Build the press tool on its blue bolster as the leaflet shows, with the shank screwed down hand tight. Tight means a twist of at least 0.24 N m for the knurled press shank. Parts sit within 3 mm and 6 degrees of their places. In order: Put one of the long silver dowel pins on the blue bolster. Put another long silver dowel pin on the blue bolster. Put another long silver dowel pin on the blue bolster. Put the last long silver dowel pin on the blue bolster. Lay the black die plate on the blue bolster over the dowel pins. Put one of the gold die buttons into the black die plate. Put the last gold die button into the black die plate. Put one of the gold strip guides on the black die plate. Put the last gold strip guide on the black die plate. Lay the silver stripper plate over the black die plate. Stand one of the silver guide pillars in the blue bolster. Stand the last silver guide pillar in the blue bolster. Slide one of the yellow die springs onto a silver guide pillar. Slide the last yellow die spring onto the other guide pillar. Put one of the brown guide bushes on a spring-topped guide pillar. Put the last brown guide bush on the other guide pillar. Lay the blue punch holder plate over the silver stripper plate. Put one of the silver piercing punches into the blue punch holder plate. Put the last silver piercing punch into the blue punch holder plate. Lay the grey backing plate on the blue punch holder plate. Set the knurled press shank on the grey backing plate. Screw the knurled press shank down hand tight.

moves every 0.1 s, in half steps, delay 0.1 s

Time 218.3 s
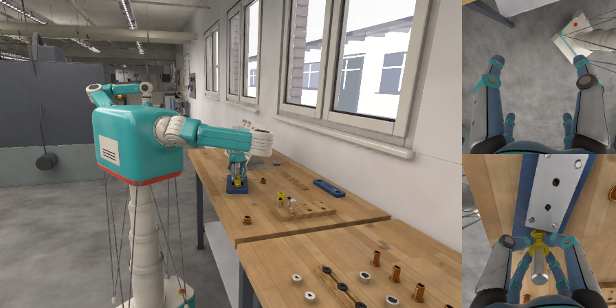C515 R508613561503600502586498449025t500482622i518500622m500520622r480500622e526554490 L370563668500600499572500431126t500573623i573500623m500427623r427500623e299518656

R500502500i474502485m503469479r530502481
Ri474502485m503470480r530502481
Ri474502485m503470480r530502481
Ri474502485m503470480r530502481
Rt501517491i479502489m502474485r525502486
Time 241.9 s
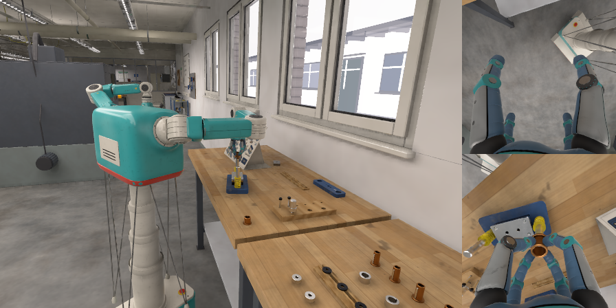C515 R508592599500600500587500549019t500484622i517500622m500517622r484500623e525545529 L370563668500600499572500431126t500573623i573500623m500427623r427500623e299519656

R498508498
R500508498
R500508498
R498506500
R498504500
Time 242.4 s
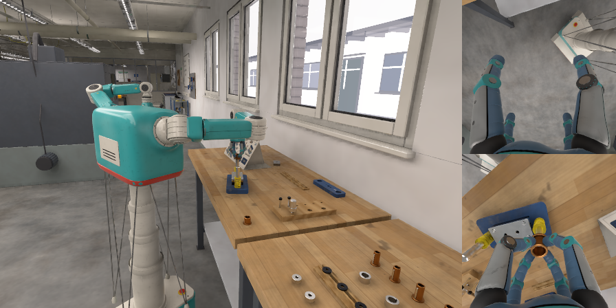C515 R508595599500600500587500549019t500484622i517500622m500517622r484500623e525547529 L371563668500600499572500431126t500573623i573500623m500427623r427500623e299519656

hold
hold
hold
R498506498
R498516498498500498500
R498522500
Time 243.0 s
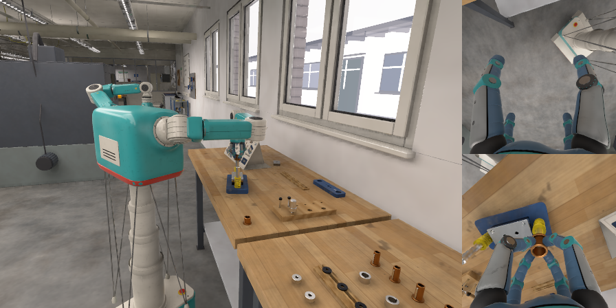C515 R508597599500600500587500549019t500484622i517500622m500517622r484500623e525548529 L370563668500600499572500431126t500573623i573500623m500427623r427500623e299519656

R500524500
R500524498
R498522498
R498518500
R500514500
